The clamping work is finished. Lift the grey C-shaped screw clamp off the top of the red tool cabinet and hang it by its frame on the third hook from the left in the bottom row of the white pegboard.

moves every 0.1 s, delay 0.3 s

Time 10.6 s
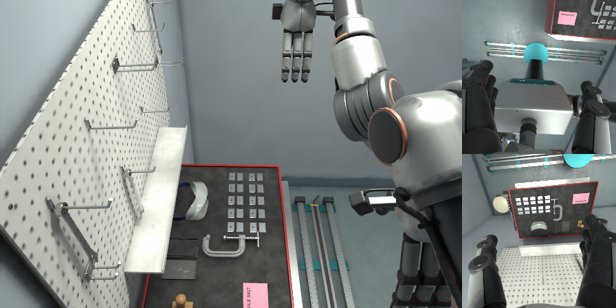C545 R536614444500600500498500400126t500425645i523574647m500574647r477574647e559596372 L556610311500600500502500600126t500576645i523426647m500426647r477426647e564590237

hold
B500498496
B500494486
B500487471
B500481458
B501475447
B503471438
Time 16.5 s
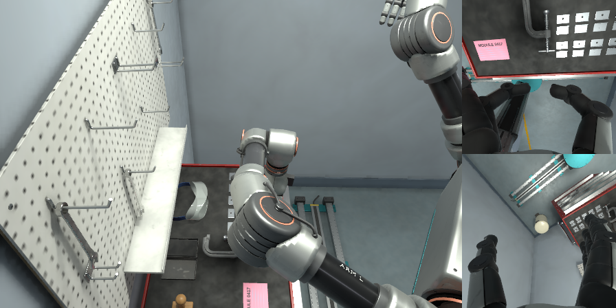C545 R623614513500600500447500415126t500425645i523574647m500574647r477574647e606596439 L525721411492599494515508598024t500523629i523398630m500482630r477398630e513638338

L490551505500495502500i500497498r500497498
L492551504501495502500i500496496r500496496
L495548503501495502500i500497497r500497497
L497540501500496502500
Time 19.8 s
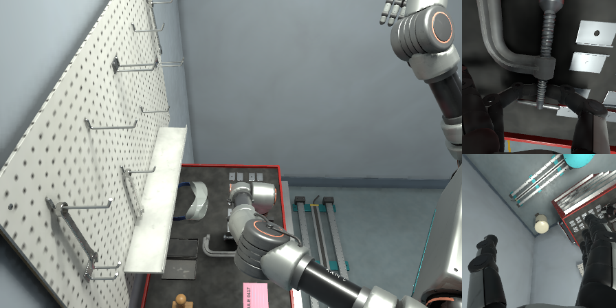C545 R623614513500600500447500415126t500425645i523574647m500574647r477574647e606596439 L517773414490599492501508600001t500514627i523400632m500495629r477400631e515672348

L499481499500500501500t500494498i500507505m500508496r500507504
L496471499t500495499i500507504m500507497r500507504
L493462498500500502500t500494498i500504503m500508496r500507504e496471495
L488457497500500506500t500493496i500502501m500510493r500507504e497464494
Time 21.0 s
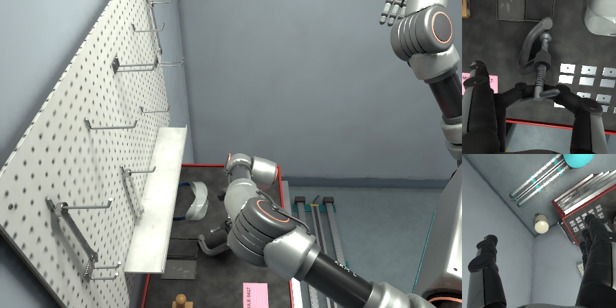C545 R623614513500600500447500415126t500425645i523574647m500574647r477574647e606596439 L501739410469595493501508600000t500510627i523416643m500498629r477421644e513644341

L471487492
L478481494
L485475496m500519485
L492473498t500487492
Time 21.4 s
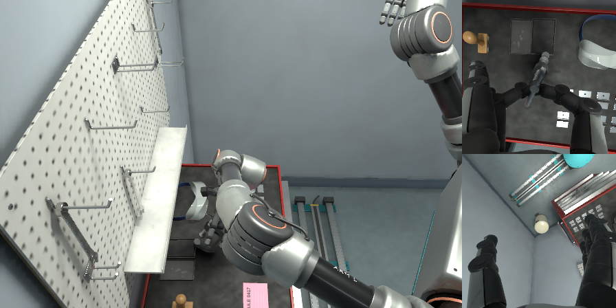C545 R623614513500600500447500415126t500425645i523574647m500574647r477574647e606596439 L484730405458590493501508600000t500509628i523415643m500498629r477422645e510641334

L498477499m500520485
L501487500m500519485
L501496500
Lt500487491
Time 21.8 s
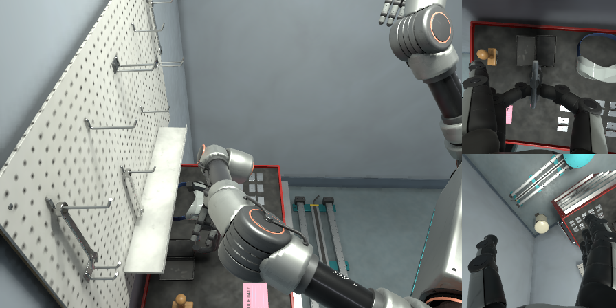C545 R623614513500600500447500415126t500425645i523574647m500574647r477574647e606596439 L478721403458590493500508600000t500509628i523415643m500498630r477422645e510636330

L500499500
hold
hold
Lm500521484
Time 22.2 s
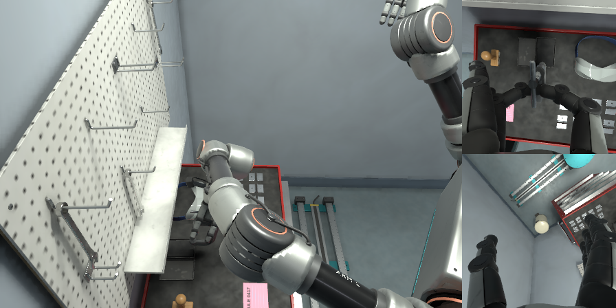C545 R623614513500600500447500415126t500425645i523574647m500574647r477574647e606596439 L478719403458590493500508600000t500509628i523415643m500498630r477422645e510636330

Lm500519484
hold
hold
hold
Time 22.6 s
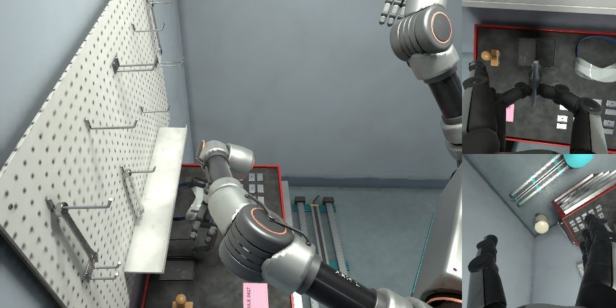C545 R623614513500600500447500415126t500425645i523574647m500574647r477574647e606596439 L478719403458590493500508600000t500509628i523415643m500498630r477422645e510636330

hold
hold
hold
hold
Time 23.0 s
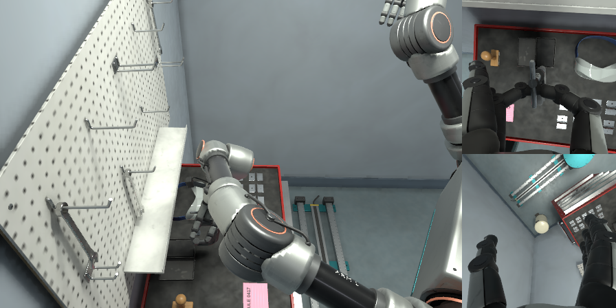C545 R623614513500600500447500415126t500425645i523574647m500574647r477574647e606596439 L478719403458590493500508600000t500509628i523415643m500498630r477422645e510636330

hold
hold
hold
hold
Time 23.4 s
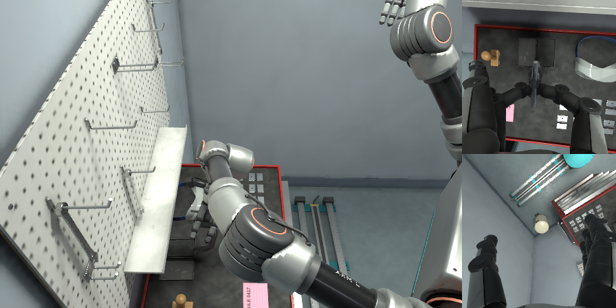C545 R623614513500600500447500415126t500425645i523574647m500574647r477574647e606596439 L478719403458590493500508600000t500509628i523415643m500498630r477422645e510636330

hold
hold
hold
hold
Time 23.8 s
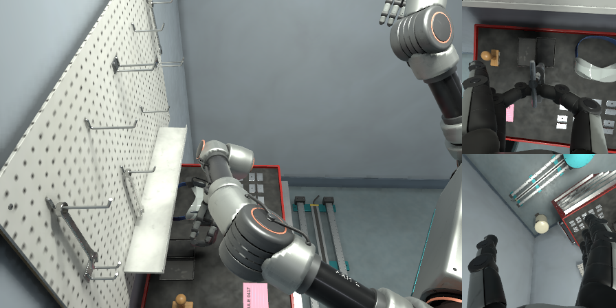C545 R623614513500600500447500415126t500425645i523574647m500574647r477574647e606596439 L478719403458590493500508600000t500509628i523415643m500498630r477422645e510636330

hold
hold
hold
hold
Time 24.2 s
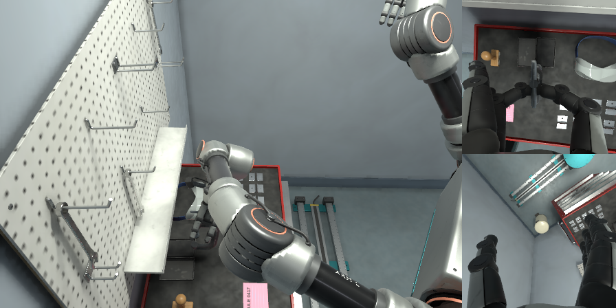C545 R623614513500600500447500415126t500425645i523574647m500574647r477574647e606596439 L478719403458590493500508600000t500509628i523415643m500498630r477422645e510636330

hold
hold
hold
hold
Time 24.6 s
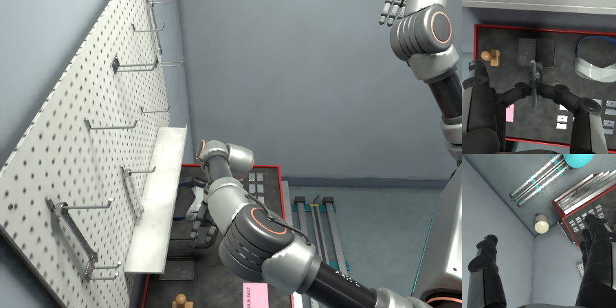C545 R623614513500600500447500415126t500425645i523574647m500574647r477574647e606596439 L478719403458590493500508600000t500509628i523415643m500498630r477422645e510636330

hold
hold
hold
hold
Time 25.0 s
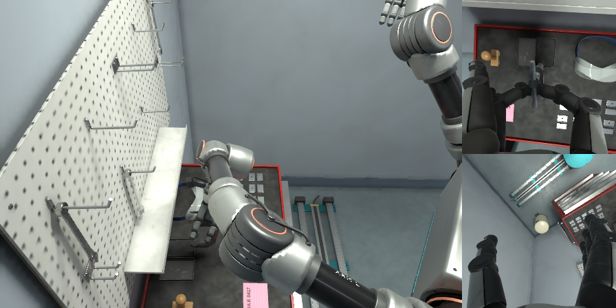C545 R623614513500600500447500415126t500425645i523574647m500574647r477574647e606596439 L478719403458590493500508600000t500509628i523415643m500498630r477422645e510636330

L501493500503498500500
L501486500505496499500
L500481500507493498500
L500477500510491498500
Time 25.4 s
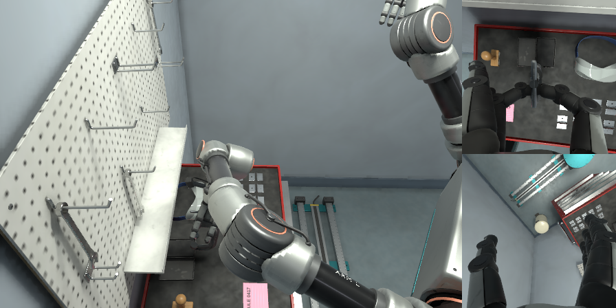C545 R623614513500600500447500415126t500425645i523574647m500574647r477574647e606596439 L478719403458590493500508600000t500509628i523415643m500498630r477422645e510636330

L500474501512490498500
L500471503513489497500
L500470505513489496500
L500471506514489497500
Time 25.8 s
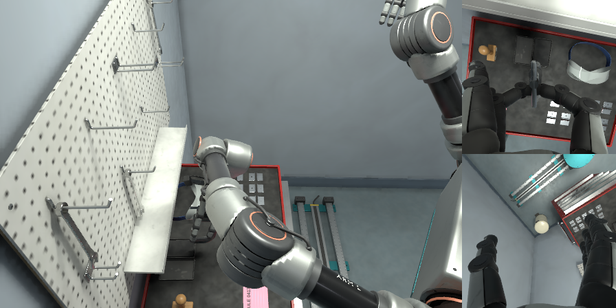C545 R623614513500600500447500415126t500425645i523574647m500574647r477574647e606596439 L478712404460592499491497600000t500509628i523415643m500498630r477422645e509633325

L499471507514488497500
L499470509514488497500
L499471510514488497500
L499473511513489497500e503491494
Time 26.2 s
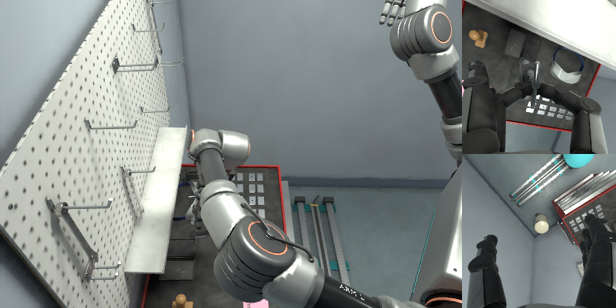C545 R623614513500600500447500415126t500425645i523574647m500574647r477574647e606596439 L478700406463592511473478594000t500509628i523415643m500498630r477422645e508629318

L499473513513489497500
L499474514514488497500
L499475515514488497500
L499475516514489497500
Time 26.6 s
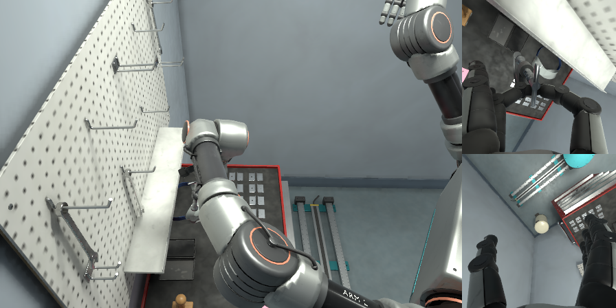C545 R623614513500600500447500415126t500425645i523574647m500574647r477574647e606596439 L477687411464590524456461581000t500509628i523415643m500497630r477422645e508625315

L499476518514489497500
L498478518514488497500
L498478519514488497500
L499478519514489497500
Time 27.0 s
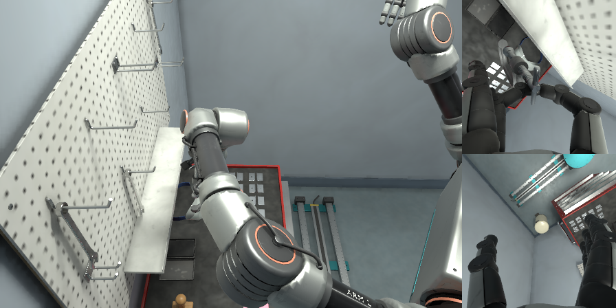C545 R623614513500600500447500415126t500425645i523574647m500574647r477574647e606596439 L476675419463585538439447558000t500509628i523415643m500497630r477422645e510623315

L499479519514488497500
L499479519514488497500m500521484
L499478519514489497500
L499478519514489497500
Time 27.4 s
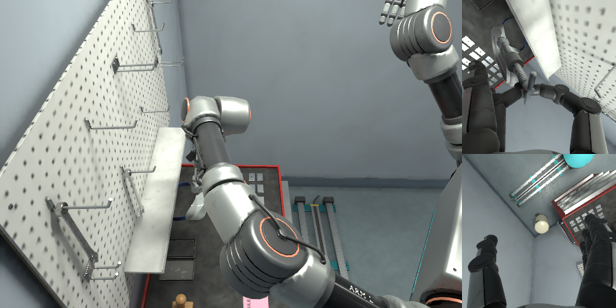C545 R623614513500600500447500415126t500425645i523574647m500574647r477574647e606596439 L475666428459577548427440534000t500508628i523415643m500497630r477422645e511621318

L499478519514488497500
L498478519514488497500
L498479519513488497500
L496478518513488497500
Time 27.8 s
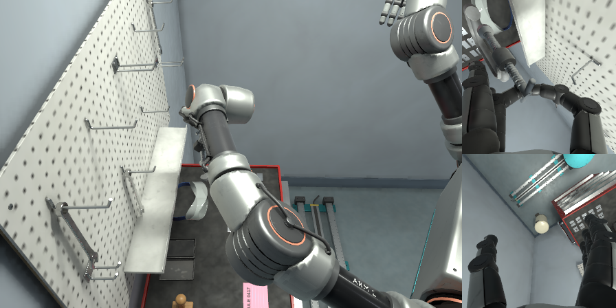C545 R623614513500600500447500415126t500425645i523574647m500574647r477574647e606596439 L474657437453568556421440507000t500508628i523415643m500497630r477422645e514619323

L493478516514488497500e511492514
L489479513514489498500
L486481509513490498500
L484484506512490497500
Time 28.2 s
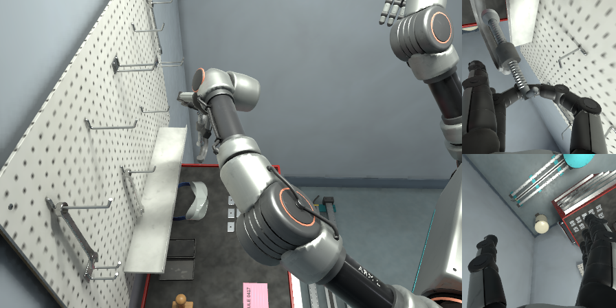C545 R623614513500600500447500415126t500425645i523574647m500574647r477574647e606596439 L472649444446560559419444483000t500508628i523415643m500497630r477422645e518618328

L486487503510491498500
L488491500507493499500
L492493500505496499500
L495495500504497499500m500520485
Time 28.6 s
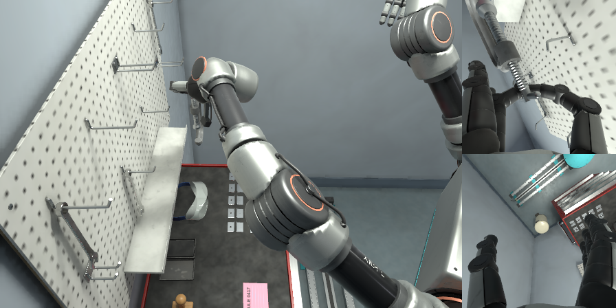C545 R623614513500600500447500415126t500425645i523574647m500574647r477574647e606596439 L466641449438551560422453459000t500508628i523415643m500497630r477422645e521616333

L498496499
hold
hold
hold
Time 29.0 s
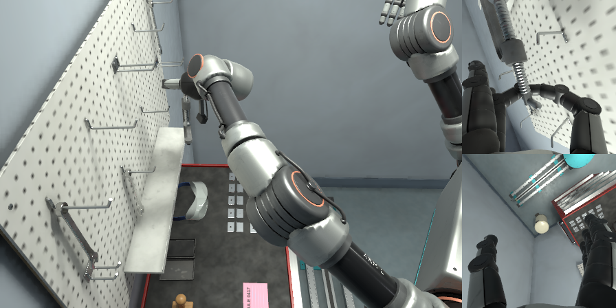C545 R623614513500600500447500415126t500425645i523574647m500574647r477574647e606596439 L461638450434546560425458449000t500508628i523415643m500497630r477422645e522617335

hold
L500498499
L498497498
L496496497
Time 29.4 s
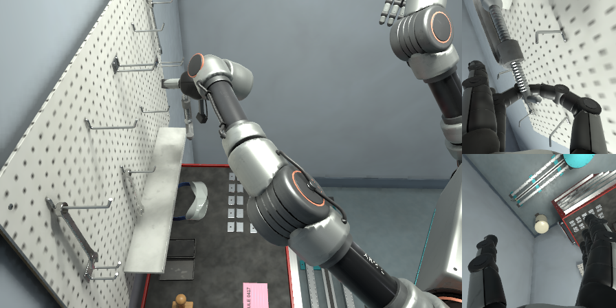C545 R623614513500600500447500415126t500425645i523574647m500574647r477574647e606596439 L461638450434546559425458449000t500508628i523415643m500497630r477422645e522617335

L492494496
L488493495
L484494495
L481495495
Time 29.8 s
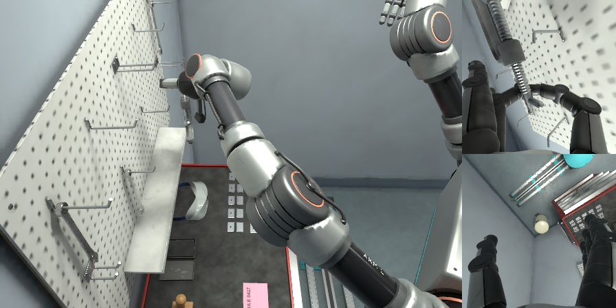C545 R623614513500600500447500415126t500425645i523574647m500574647r477574647e606596439 L460637449434546559425458449000t500508628i523415642m500497630r477422645e521617335

L478496497
L478497499
L479501500
L481503500
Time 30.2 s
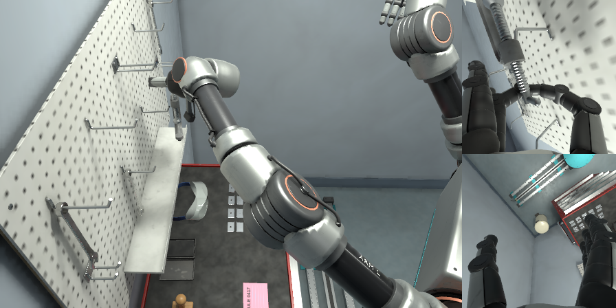C545 R623614513500600500447500415126t500425645i523574647m500574647r477574647e606596439 L452635447434546559425458449000t500508628i523415642m500497630r477422645e520620336

L488508500
L496513500
L500513499
L501511498
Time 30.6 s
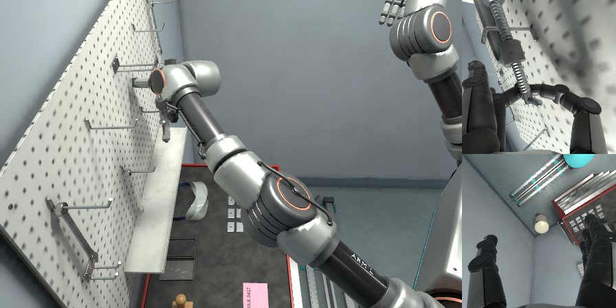C545 R623614513500600500447500415126t500425645i523574647m500574647r477574647e606596439 L443636447434547559424458449000t500508628i523415642m500497630r477422645e519627341

L502508499
L501507499
hold
hold
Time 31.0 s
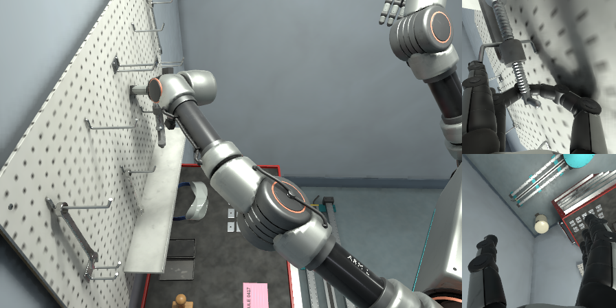C545 R623614513500600500447500415126t500425645i523574647m500574647r477574647e606596439 L441642447434546560425458449000t500508628i523415642m500497630r477422645e517629340

Li500497498
L499501500
hold
hold
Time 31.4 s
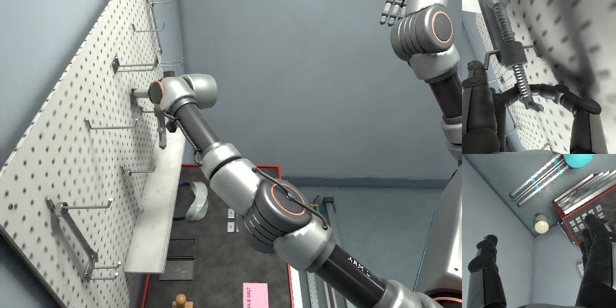C545 R623614513500600500447500415126t500425645i523574647m500574647r477574647e606596439 L442643447434546560425458449000t500508628i523414642m500497630r477422645e517629339

hold
hold
L502501500
L504501500t500491493i500496497m500515488r500496498
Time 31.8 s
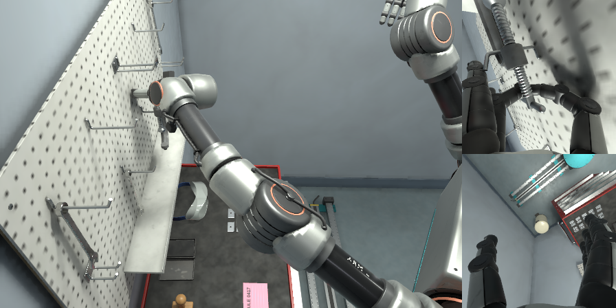C545 R623614513500600500447500415126t500425645i523574647m500574647r477574647e606596439 L442643447434546560425459449000t500508628i523414642m500497630r477422645e517629339

L507500500t500502499i500489492m500500496r500486492
L510500500t500511501i500484488m500485500r500486492
L510500500t500514502i500486489m500482501r500483489
L510499499r500485489
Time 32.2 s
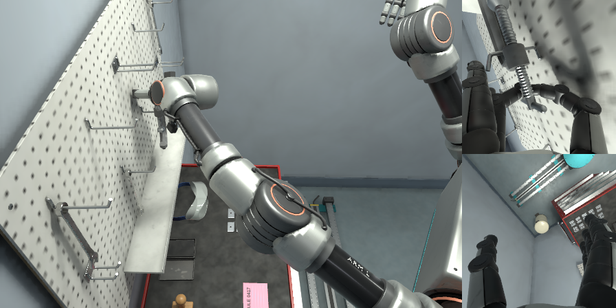C545 R623614513500600500447500415126t500425645i523574647m500574647r477574647e606596439 L443644447434546559425458449000t500509628i523414642m500497630r477421644e517628338

L510497495t500507501i500495495r500490493
L511494491m500497501r500495496
L515490488t500501500
L521489485
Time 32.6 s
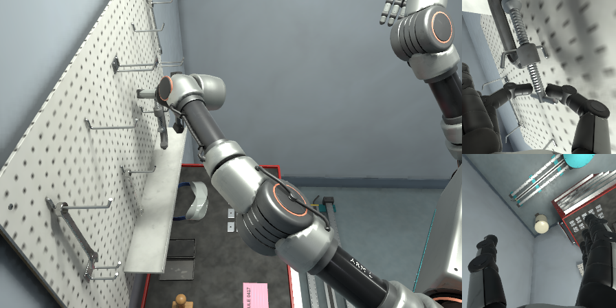C545 R623614513500600500447500415126t500425645i523574647m500574647r477574647e606596439 L447643447434546560425458449020t500520629i523401632m500482630r477403633e517626336

L530488484r500498498
L539488485r500498498e511470477
L544489487
L543491488
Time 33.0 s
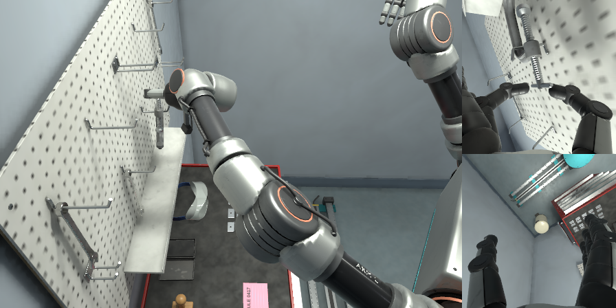C545 R623614513500600500447500415126t500425645i523574647m500574647r477574647e606596439 L453640442434546560425458449026t500523629i523398629m500479631r477399631e517618328

L535494491
L525495494
L513498497
hold
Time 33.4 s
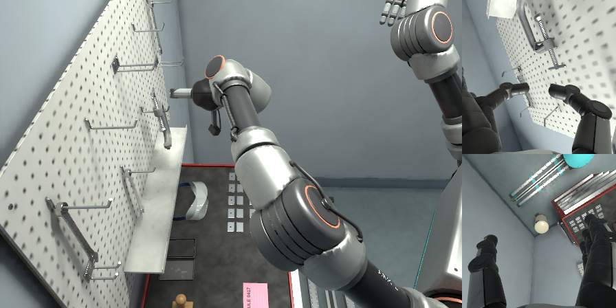C545 R623614513500600500447500415126t500425645i523574647m500574647r477574647e606596439 L474635435434545560425458449026t500523629i523398629m500479631r477399631e523604318

hold
hold
hold
hold
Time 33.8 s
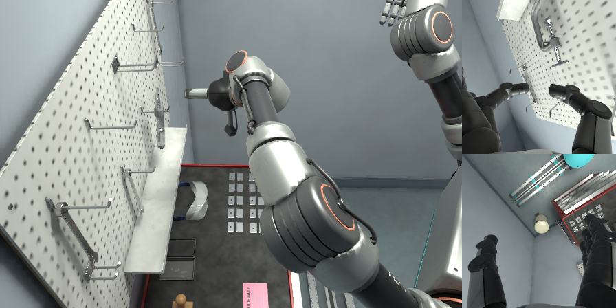C545 R623614513500600500447500415126t500425645i523574647m500574647r477574647e606596439 L479634434434546560425458449026t500523629i523398629m500479631r477399631e525602317

hold
hold
hold
hold
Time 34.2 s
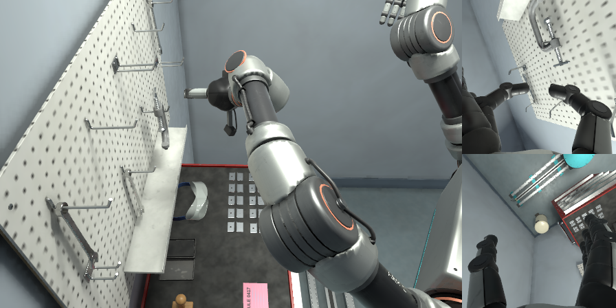C545 R623614513500600500447500415126t500425645i523574647m500574647r477574647e606596439 L478634434434546560425458449026t500523629i523398629m500479631r477399631e524602317

hold
hold
hold
hold
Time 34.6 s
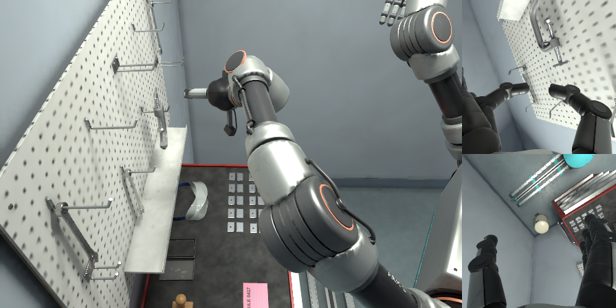C545 R623614513500600500447500415126t500425645i523574647m500574647r477574647e606596439 L478634434434546560425458449026t500523629i523398629m500479631r477399631e524602317

hold
hold
hold
hold
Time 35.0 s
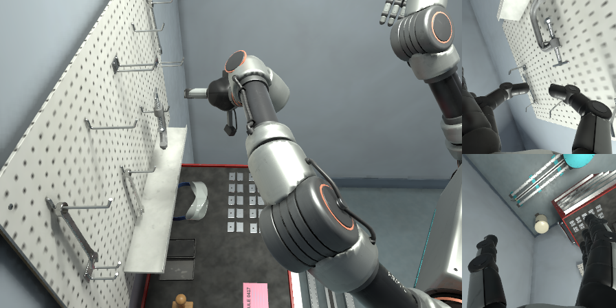C545 R623614513500600500447500415126t500425645i523574647m500574647r477574647e606596439 L478634434434546560425458449026t500523629i523398629m500479631r477399631e524602317

hold
hold
hold
hold
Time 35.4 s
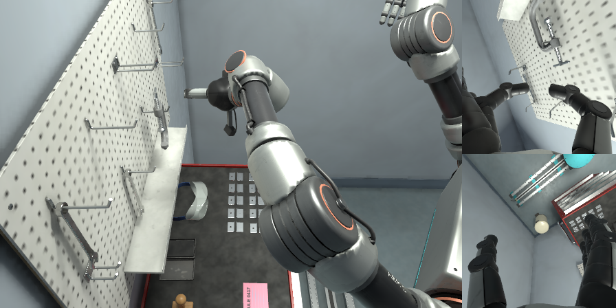C545 R623614513500600500447500415126t500425645i523574647m500574647r477574647e606596439 L478634434434546560425458449026t500523629i523398629m500479631r477399631e524602317

hold
hold
hold
hold
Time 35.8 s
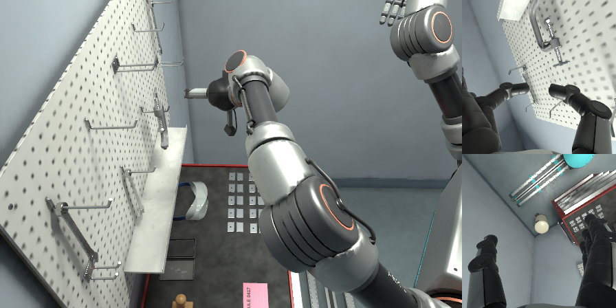C545 R623614513500600500447500415126t500425645i523574647m500574647r477574647e606596439 L478634434434546560425458449026t500523629i523398629m500479631r477399631e524602317

done
